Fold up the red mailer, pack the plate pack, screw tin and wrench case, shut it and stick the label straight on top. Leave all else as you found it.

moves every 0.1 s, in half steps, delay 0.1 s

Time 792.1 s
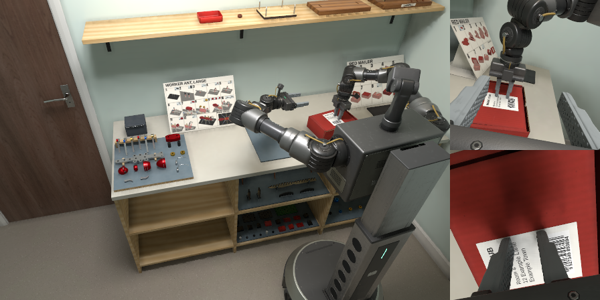C542 R667791649499600503539503408028e714701612 L604739619595505530530500405080e519707541

R500496500
R497494499
R485492494
R472494486
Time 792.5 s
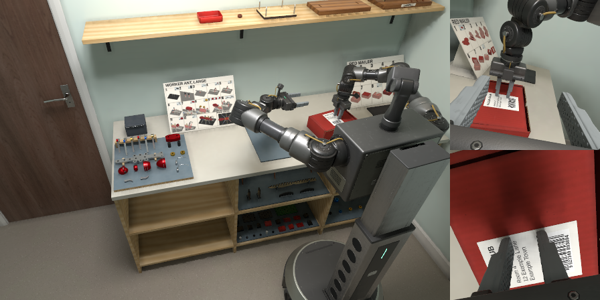C542 R667790649499600502539502408028e714701612 L604739619595505530530499405080e519707541

R463498482
R462500480500498500500
R461500483
R464500484
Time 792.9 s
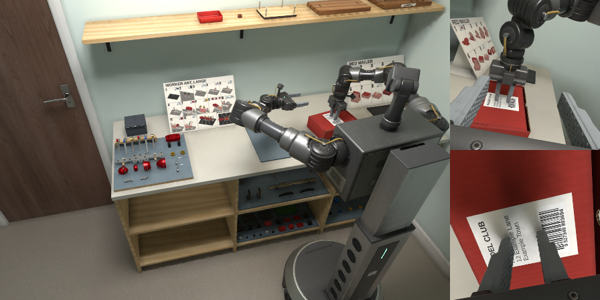C542 R659790645499600502540502408028e709701612 L604739619595505530530499405080e519707541

R477504487
R493508495
hold
hold
